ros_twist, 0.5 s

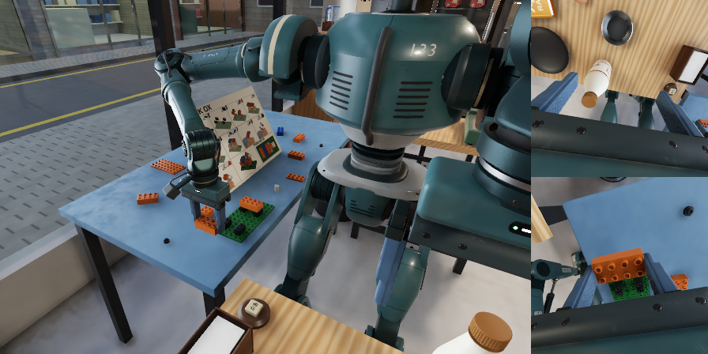R 271 -311 96, 0 0 -100, 0 -100 0, 63. L 512 169 360, 0 0 -100, 0 -100 0, 110. Base. Camera 721 109 575, -75 -43 -50, -50 87 0

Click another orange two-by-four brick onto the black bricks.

right_twist: {linear: {x: 0.000, y: 0.000, z: 0.000}, angular: {x: 0.00, y: 0.00, z: 0.00}}
right_gripper: {position: 0.053}
left_twist: {linear: {x: 0.000, y: 0.000, z: 0.000}, angular: {x: 0.00, y: 0.00, z: 0.00}}
left_gripper: {position: 0.110}
cmd_vel: {linear: {x: -0.072, y: 0.000}, angular: {z: 0.000}}
